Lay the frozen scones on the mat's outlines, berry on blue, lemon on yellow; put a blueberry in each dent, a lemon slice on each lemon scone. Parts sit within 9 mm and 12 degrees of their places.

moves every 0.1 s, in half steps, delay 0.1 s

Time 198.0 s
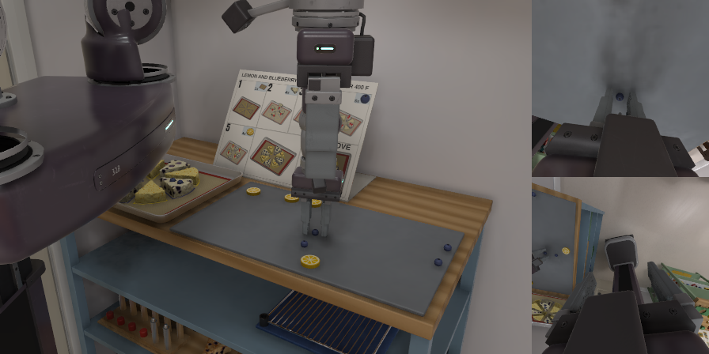C522 R512543366499600500489500401094e466436349 L523616464500600500596500473028e512491459

hold
hold
hold
L497496496
L497482496
L498466499
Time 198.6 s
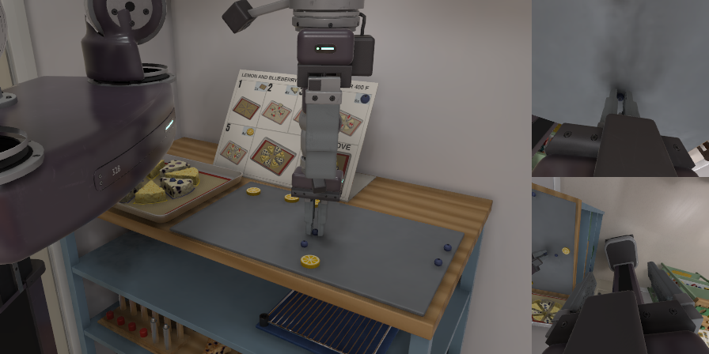C522 R512543366499600500489499401094e466436349 L523615463500600500596500473014e512489458

L498454499
L498452499
L497470496
L497490496
hold
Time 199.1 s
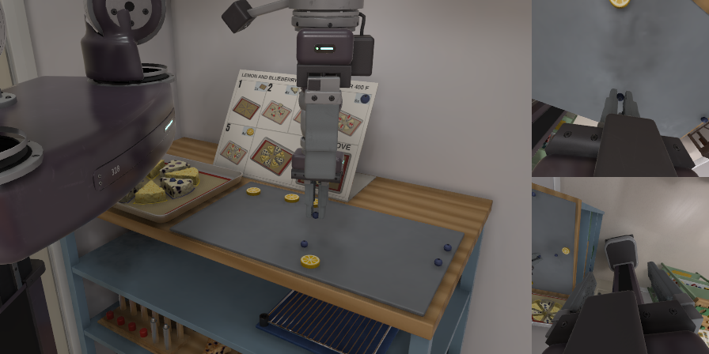C522 R512543366499600500489500401094e466436349 L523606463500600500596500473014e510481458

hold
L493496519
L486492540
L473488565500502500500
L459488585
